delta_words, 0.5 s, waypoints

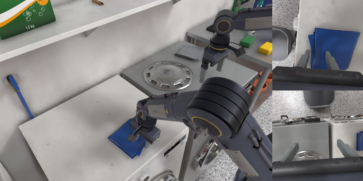R 294 522 687, 0 100 0, -75 0 -66, 110. L 1 714 499, -12 99 11, -73 -16 66, 45. Camera 757, -2 66 75, 100 3 0

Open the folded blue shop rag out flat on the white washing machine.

R right 0 tipaway 0 L left 1 up 3 near 6 tipaway 0
